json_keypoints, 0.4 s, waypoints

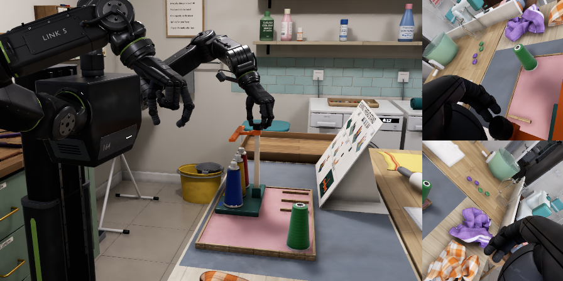R 438 -323 346, 1 -8 -100, 100 9 0, 34, tips 13 16 104, 20 63 106, 5 63 105, -8 34 55, -18 33 50. L 494 141 248, -2 1 -100, -86 52 2, 34, tips 13 -16 104, 20 -63 105, 5 -63 105, -8 -34 53, -18 -33 47. Base. Camera 766 -1007 500, -33 91 -25, 94 34 0
{"right": {"points": [437.3, -314.1, 465.9, 411.5, -325.6, 346.2, 465.1, -320.8, 346.3], "thumb": [12.8, 16.2, 104.5], "index": [20.3, 62.6, 105.8], "middle": [5.5, 62.7, 105.4], "ring": [-8.1, 33.6, 55.4], "little": [-18.0, 33.0, 49.7]}, "left": {"points": [496.6, 139.8, 368.4, 471.1, 154.9, 249.0, 517.6, 126.9, 247.9], "thumb": [13.1, -16.2, 104.3], "index": [20.3, -63.4, 105.0], "middle": [5.1, -62.8, 104.9], "ring": [-8.3, -33.8, 52.8], "little": [-18.3, -33.1, 46.9]}, "base": [0.0, 0.0, 0.000]}

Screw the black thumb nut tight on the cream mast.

{"right": {"points": [436.7, -314.0, 465.2, 410.9, -325.6, 345.5, 464.6, -320.8, 345.6], "thumb": [12.6, 15.9, 104.3], "index": [19.6, 62.2, 105.1], "middle": [5.6, 63.1, 105.4], "ring": [-8.1, 33.8, 55.2], "little": [-18.1, 33.0, 49.1]}, "left": {"points": [497.5, 141.2, 369.5, 472.0, 128.4, 249.8, 520.8, 153.8, 249.3], "thumb": [12.1, -15.0, 104.2], "index": [20.2, -62.8, 105.0], "middle": [5.1, -63.1, 104.9], "ring": [-8.0, -33.5, 55.7], "little": [-17.4, -32.3, 50.3]}, "base": [0.1, 0.1, -0.001]}
